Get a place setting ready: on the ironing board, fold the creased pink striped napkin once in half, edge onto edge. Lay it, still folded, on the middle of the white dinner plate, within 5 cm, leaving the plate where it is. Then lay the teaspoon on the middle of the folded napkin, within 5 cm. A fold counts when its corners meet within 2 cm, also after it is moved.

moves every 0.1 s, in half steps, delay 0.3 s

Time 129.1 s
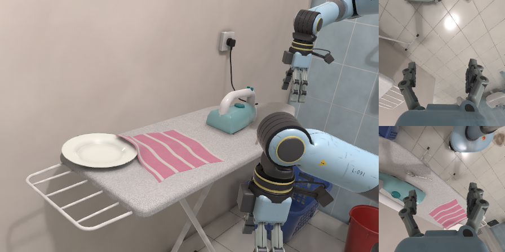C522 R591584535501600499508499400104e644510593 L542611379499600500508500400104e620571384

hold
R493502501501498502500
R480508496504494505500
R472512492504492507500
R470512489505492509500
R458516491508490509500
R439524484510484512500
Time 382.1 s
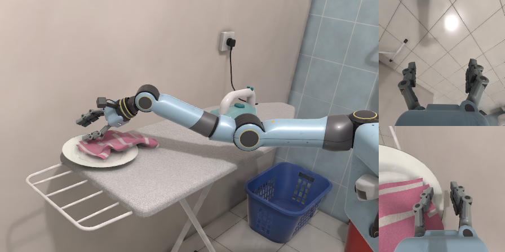C522 R432626513419558505459437566040e557608509 L542708379500600500508500400104e618674384

R496500493500496503500
R495500494501498504500
R495498494501498504500
R496500493501498504500
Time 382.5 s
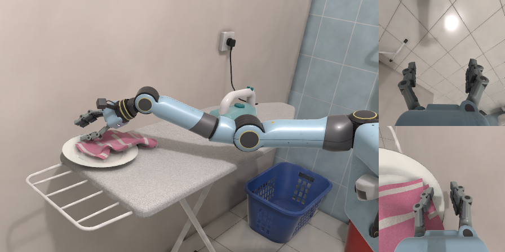C522 R431626512417556503460437566040e557608509 L542708379500600500508500400104e618674384

R495498491500496503500
R495500491500498503500
R496498495500498503500
hold
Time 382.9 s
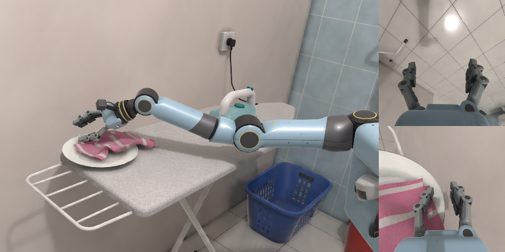C522 R430626511416554502461435565040e557609509 L542708379500600500508500400104e618674384

hold
hold
hold
R499502498498500501500
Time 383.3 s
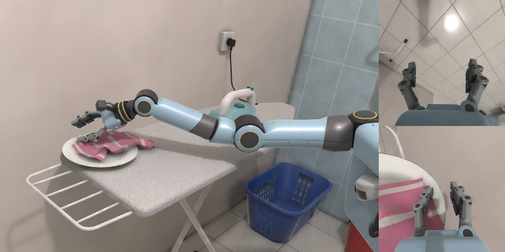C522 R430625510415553501460435565040e557608509 L542708379500600500508500400104e618674384

R496502493
R496502490500498503500
R497502487498498504500
R495502488
R495502488498498501500
R497500487500498503500
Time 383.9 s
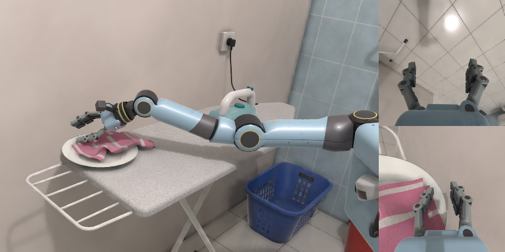C522 R429626508414552500461435565040e557609508 L542708379500600500508500400104e618674384

R498500489498498504500
R498500489
R499500490498498501500
R501500489498496501500
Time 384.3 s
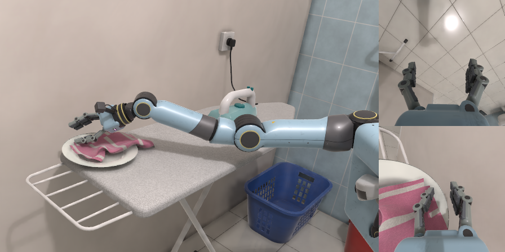C522 R429626506413550498461435565040e557609507 L542708379500600500508500400104e618674384

R501500489498496504500
R501500489
R499500487498498501500
R499500487498498501500
